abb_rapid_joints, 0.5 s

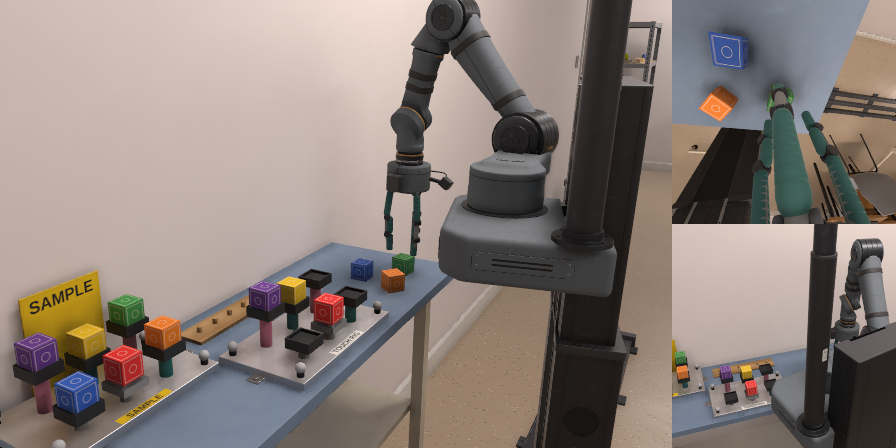R joints 100 -78 31 135 -3 16 -66, 282 -253 67, 0 1 -100, 63 -78 0, 60. Torso joints 793. Base. Camera 46 1133 543, 27 -92 -29, -96 -28 0
MoveAbsJ [99.9,-77.9,30.6,135.3,-2.6,16.2,-66.3], vmax, fine, tool0;
g_MoveTo 60.3;
Set_torso [792.8];
Set_base [0.0,0.0,0.0];

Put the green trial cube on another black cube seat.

MoveAbsJ [100.5,-78.6,36.1,134.8,-0.5,10.4,-65.4], vmax, fine, tool0;
Set_base [0.0,0.1,0.0];
